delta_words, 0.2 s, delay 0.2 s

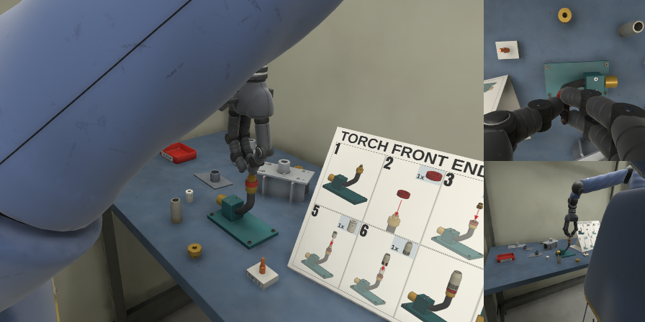R 23 315 696, 0 100 0, -55 0 83, 0, tips 0 -12 176, 15 5 175, -15 13 178. Camera 495, 1 41 91, 100 -2 0

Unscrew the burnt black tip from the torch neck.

R right 5 near 2 ccw 45t500508496i500500500m500493498
